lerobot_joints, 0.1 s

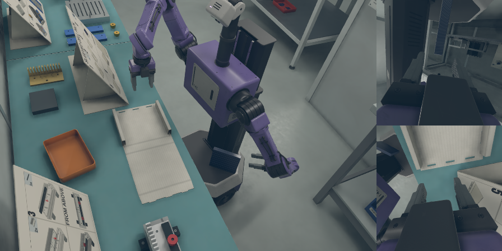R joints 160 15 49 93 7 -102 2, 418 -55 970, 0 0 -100, 98 -20 0, 61. L joints -12 47 50 67 103 -116 -7, -114 244 421, 58 -76 -31, 80 61 0, 61. Torso joints 506. Base. Camera 848 800 1820, -42 -51 -75, -83 54 10
{"right_j1.pos": 159.7, "right_j2.pos": 15.0, "right_j3.pos": 49.4, "right_j4.pos": 93.2, "right_j5.pos": 6.9, "right_j6.pos": -102.0, "right_j7.pos": 1.8, "right_grip.pos": 65, "left_j1.pos": -11.8, "left_j2.pos": 46.8, "left_j3.pos": 50.2, "left_j4.pos": 67.0, "left_j5.pos": 103.0, "left_j6.pos": -115.8, "left_j7.pos": -6.6, "left_grip.pos": 65, "t1.pos": 505.8, "forward.pos": 0.0, "left.pos": 0.0, "turn_left.pos": 0.0}

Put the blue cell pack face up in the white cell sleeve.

{"right_j1.pos": 160.3, "right_j2.pos": 14.4, "right_j3.pos": 49.6, "right_j4.pos": 90.6, "right_j5.pos": 9.4, "right_j6.pos": -105.4, "right_j7.pos": 2.7, "right_grip.pos": 65, "left_j1.pos": -11.9, "left_j2.pos": 46.7, "left_j3.pos": 50.3, "left_j4.pos": 66.7, "left_j5.pos": 103.0, "left_j6.pos": -115.9, "left_j7.pos": -6.5, "left_grip.pos": 65, "t1.pos": 489.1, "forward.pos": 0.0, "left.pos": 0.0, "turn_left.pos": 0.0}
